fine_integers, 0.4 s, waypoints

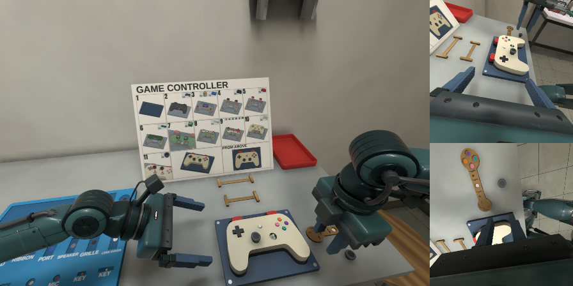R 317 -224 72, 1 0 -100, -99 -17 -1, 33. L 337 29 63, 14 -85 -50, -99 -16 0, 110. Base. Head 0 36. Camera 117 0 448, 81 0 -58, 0 -100 0
31727,-22356,7211,-23977,20201,-32,3268,33747,2852,6289,17324,-14709,9999,10973,0,0,0,-6,6199

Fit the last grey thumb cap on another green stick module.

31357,-28858,5276,-24013,20245,-26,3268,33750,2847,6280,17333,-14713,9998,10973,13,8,-3,0,6195
